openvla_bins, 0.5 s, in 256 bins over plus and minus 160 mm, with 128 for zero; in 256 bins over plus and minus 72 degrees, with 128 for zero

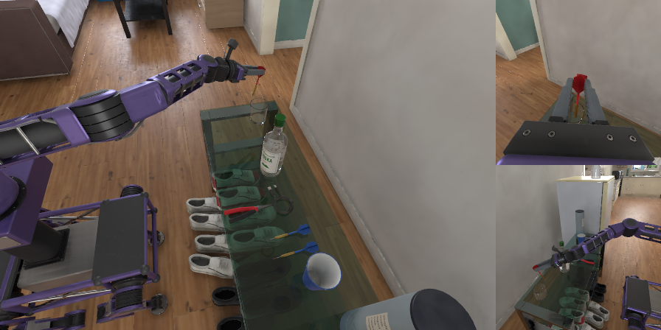R 40 -358 893, 70 -25 67, 65 61 -45, 22. Camera 753, 4 -60 -80

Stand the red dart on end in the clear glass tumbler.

155 134 177 127 128 129 39
